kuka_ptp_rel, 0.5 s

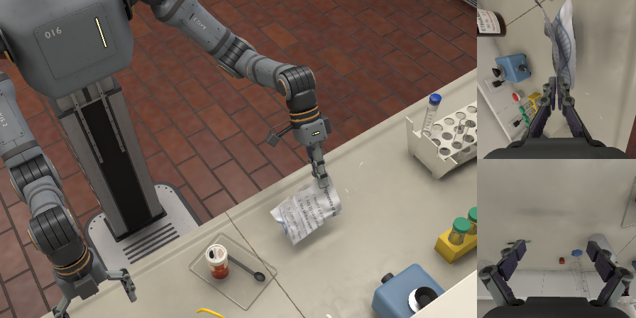R joints 44 0 82 0 -111 0, 642 -217 1066, 27 -1 -96, 0 100 -1, 106. L joints 20 30 102 35 -85 88, 607 324 1029, 56 -10 -82, -81 14 -57, 2. Torso joints 789. Camera 1173 -160 2029, -56 28 -78, 53 84 -8

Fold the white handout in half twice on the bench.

R: PTP_REL {A1 -0.16, A2 0.01, A3 0.41, A4 0.00, A5 -0.20, A6 0.01}
R: GRIP(106.0)
L: PTP_REL {A1 10.78, A2 -5.34, A3 -8.08, A4 -8.79, A5 -12.70, A6 -19.72}
L: GRIP(0.1)
